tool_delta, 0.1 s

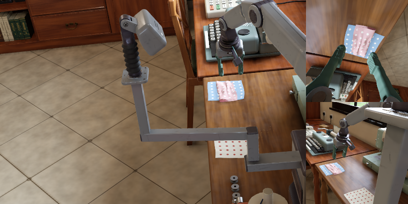R 146 917 1545, 2 97 25, -100 0 7, 50. Camera 1035, -8 55 83, 99 14 0

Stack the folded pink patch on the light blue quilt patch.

R503498495500503500500
